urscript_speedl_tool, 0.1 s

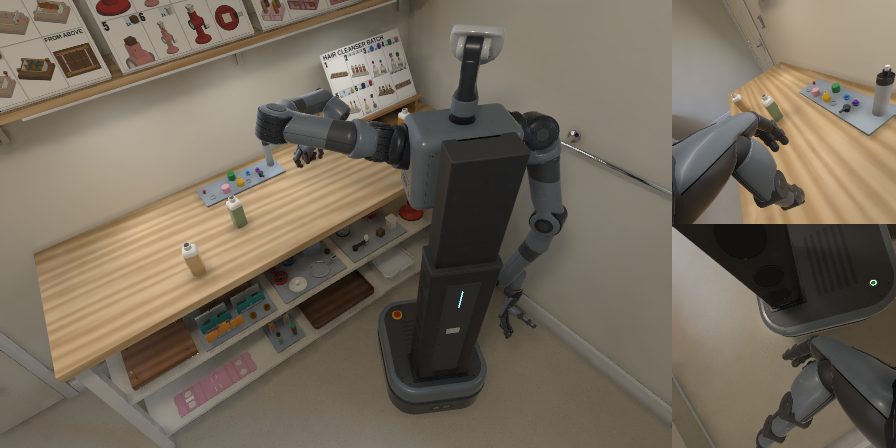R 605 1430 804, 46 46 -76, -54 82 17, 96, tips 17 -13 122, 29 106 123, 6 107 125, -18 107 121. L -162 860 1211, -8 98 18, 90 -1 44, 64, tips 17 -6 124, 27 -87 125, 6 -87 124, -13 -40 66. Base. Camera 1896, -5 70 71, 100 8 0

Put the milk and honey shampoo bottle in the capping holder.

speedl(in_tool([0.000, 0.000, 0.000, 0.00, 0.00, 0.00]), a=5) # right
rq_move(0) # right
set_thumb([0.000, 0.000, 0.000]) # right
set_index([0.000, 0.000, 0.000]) # right
set_middle([0.000, 0.000, 0.000]) # right
set_ring([0.000, 0.000, 0.000]) # right
speedl(in_tool([-0.043, -0.222, -0.014, 0.10, -0.02, -0.62]), a=5) # left
rq_move(85) # left
set_thumb([0.000, 0.000, 0.000]) # left
set_index([0.000, 0.000, 0.000]) # left
set_middle([0.000, 0.000, 0.000]) # left
set_ring([0.000, 0.000, 0.000]) # left
set_base([0.000, 0.000, 0.00])
